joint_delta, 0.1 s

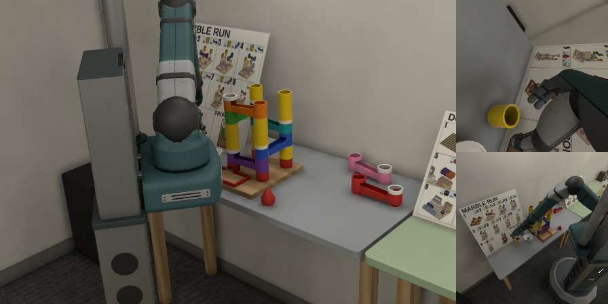R joints -81 45 100 -4 -35, 161 610 98, 36 7 -93, -32 95 -6, 55, tips 15 12 124, 21 82 125, 4 82 125. Torso joints 605. Base. Camera -5 -1346 855, 12 91 -40, 99 -16 -6

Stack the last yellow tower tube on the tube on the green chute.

R500515505452527501t500500500i500500500m500500500 B500500500
